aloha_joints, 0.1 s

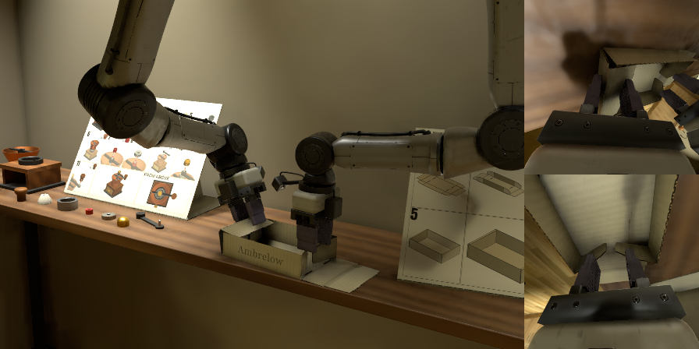R joints -8 9 -55 97 -2 -85 14, 185 -4 54, 0 0 -100, 66 -75 0, 42. L joints 18 22 -57 80 54 -76 -9, 333 93 51, -31 -28 -91, -68 -60 42, 31. Torso joints 602. Base. Camera -807 314 440, 95 -20 -24, -20 -98 2
[0.319, 0.390, -0.997, 1.397, 0.946, -1.324, -0.150, 0.33, -0.146, 0.164, -0.959, 1.699, -0.029, -1.479, 0.248, 0.45, 0.602, 0.000, 0.000, 0.000]

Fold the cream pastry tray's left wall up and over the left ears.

[0.317, 0.383, -1.000, 1.400, 0.941, -1.322, -0.144, 0.33, -0.147, 0.165, -0.959, 1.687, -0.031, -1.469, 0.249, 0.44, 0.601, 0.000, 0.000, 0.000]
